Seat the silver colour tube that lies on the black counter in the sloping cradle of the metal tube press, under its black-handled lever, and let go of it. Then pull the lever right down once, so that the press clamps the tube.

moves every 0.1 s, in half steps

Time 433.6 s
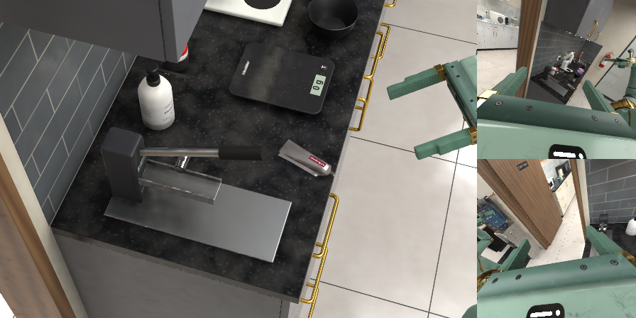C556 R555714414407529476480516597110e630760396 L482715281479507598597489522110e476769187

R500500500500500500460
R499516510501504498500
R497544528502508494500
R493570542502514492500
R493586550503516490500
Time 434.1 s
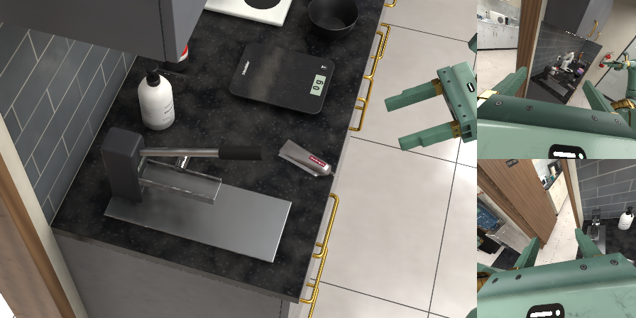C556 R554725420407533484488515598070e633762393 L482716281479508598597489522110e476769187

R494594552501518490500e517528475
R496598553501518490500e515532475
R496600553501518490500e515526475
R497598551501516488500e512522478
R495598550501518488500
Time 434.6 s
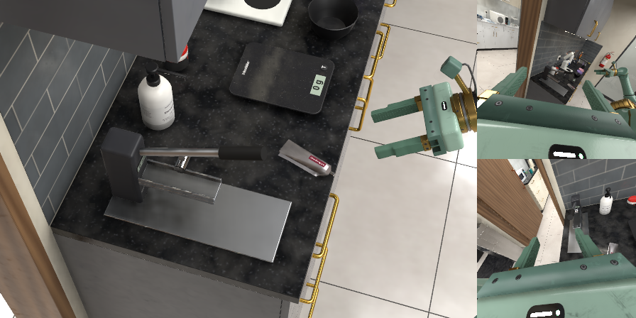C556 R553751434409542498504515599070e637770386 L482715281479508597597489522110e476769187

R495598550501518490500
R496598553503518490500
R496596553503518488500e498520493
R496596553503518488500e492524498
R496598553503520488500
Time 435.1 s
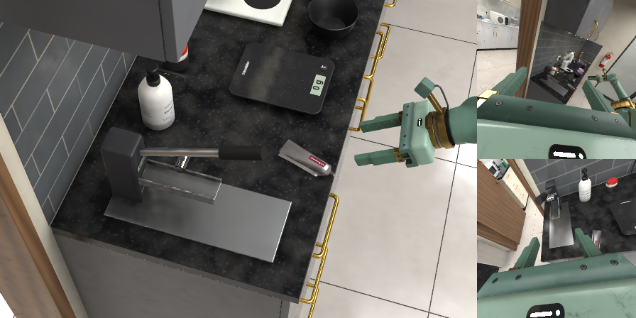C556 R551775447414549511519512597070e637775384 L482715281479507597597489522110e476769187

R498598553503520488500
R498596553501518488500
R498596553501518490500e483520510
R499598551501518490500e479524511
R499598551501518490500e479522511
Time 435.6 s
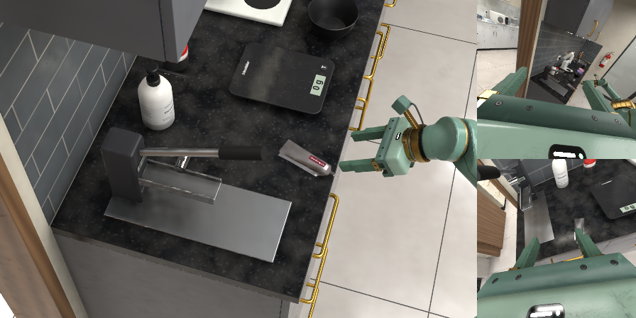C556 R550804462423557526537507593070e633780386 L482715281479508597597489522110e476769187

R499598549501520488500e476520514
R500598548503520488500e471526515
R500596548503520490500
R501584542503516490500
R501564533503512490500
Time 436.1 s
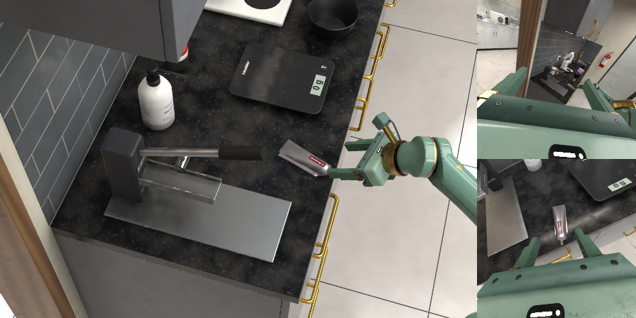C556 R550829473433563538551501586070e625786390 L482716281479508597597489522110e476769187

R503538519502510494500
R502514509
hold
hold
hold
hold
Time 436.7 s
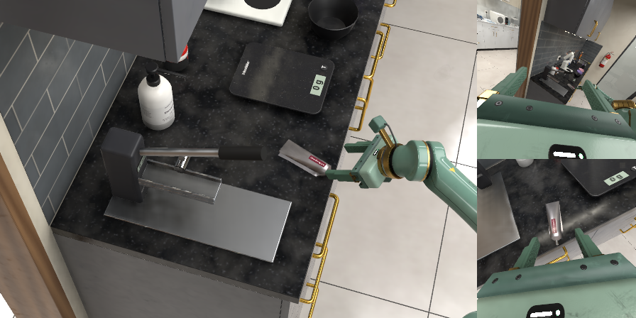C556 R550833475435564541554500584070e623787391 L482716281479508597597489522110e476769187

R492520500500502500492
R483542502500506500500
R480544505500506500500e477526500
R482536506500504500500
R484530506
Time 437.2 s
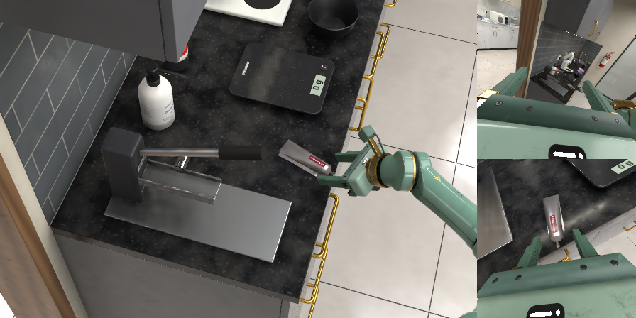C556 R546842476437564543557500582062e619791392 L482716281479508597597489522110e476769187

R488522507
R493512504
hold
hold
R501500498500500500460
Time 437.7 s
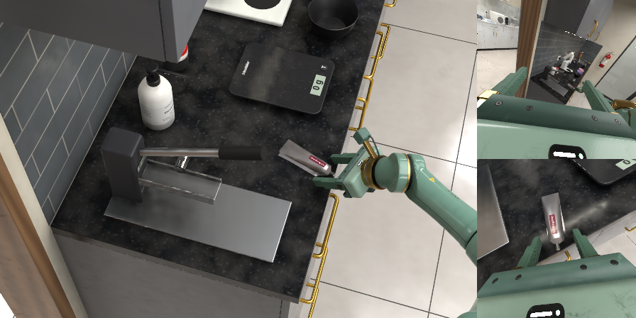C556 R544844477437564544557500582062e616793392 L482716281479508597597489522110e476769187

R500500500500500500460
R500500500500500500460
R500498500500500500490
R501498498500500500490
R502498501500500500490
hold
R500500500
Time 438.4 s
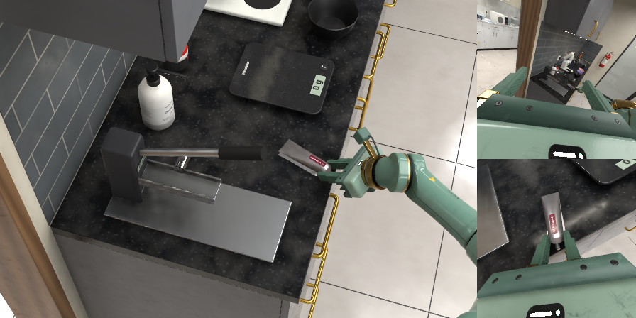C556 R545844477437564543557500582027e616793393 L482716281479508597597489522110e476769187

hold
hold
hold
R497468495
R495438488498498499500
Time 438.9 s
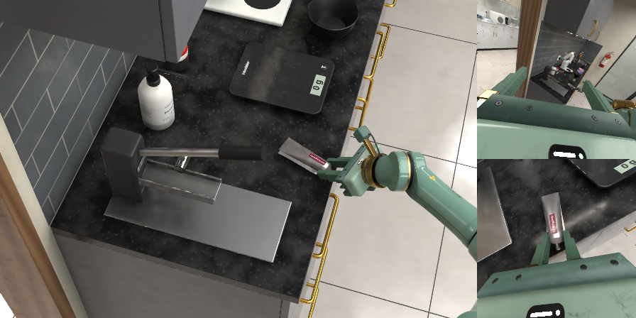C556 R544842477437564544557500582027e617792393 L482716281479508597597489522110e476769187

R487422478498494501500e526466503
R478420467497490503500e523472500
R467418452495486505500e521474499
R456422439493482504500e518474501
R449432427490480506500e512480501
